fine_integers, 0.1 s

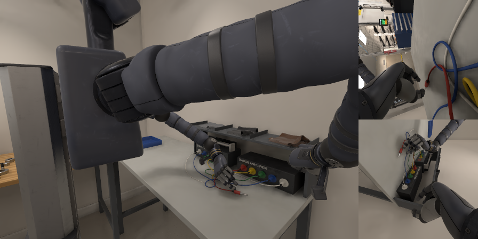R 602 -319 170, 79 0 -62, 0 100 0, 12, tips 14 28 124, 15 66 125, 7 43 74, -10 40 66, -22 39 60. L 522 -81 36, 38 -69 -62, 88 48 0, 12, tips 15 -28 125, 15 -66 126, 6 -44 74, -10 -40 66, -21 -39 60. Base. Camera -24 -542 432, 51 85 -15, 86 -52 -2
60249,-31879,16979,57,22338,-11,1177,1437,2783,12398,1542,6616,12509,669,4306,7392,-1022,4046,6577,-2162,3884,5980,52154,-8101,3635,11739,19769,-5702,1182,1514,-2806,12450,1478,-6620,12594,632,-4355,7417,-985,-4008,6627,-2148,-3922,5968,0,0,0

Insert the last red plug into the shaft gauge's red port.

60217,-31881,16962,56,22339,-13,1231,1448,2771,12400,1536,6593,12503,660,4366,7408,-1029,4060,6516,-2138,3880,5982,52170,-8113,3318,11733,19769,-5690,1133,1514,-2800,12452,1459,-6588,12589,625,-4365,7439,-988,-4012,6643,-2112,-3919,5894,-1,1,-1
